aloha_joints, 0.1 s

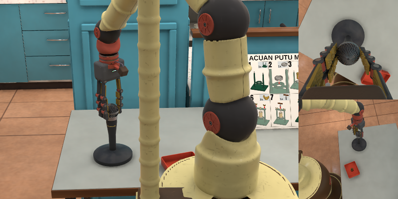R joints -36 10 33 93 0 44 -4, 472 320 184, 0 0 -100, 65 -76 1, 50. Torso joints 247. Camera -925 199 855, 91 -1 -41, -1 -100 0
[-0.628, 0.181, 0.573, 1.621, -0.007, 0.761, -0.070, 0.38, 0.247]

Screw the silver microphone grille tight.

[-0.627, 0.178, 0.574, 1.623, -0.005, 0.756, 0.346, 0.32, 0.247]
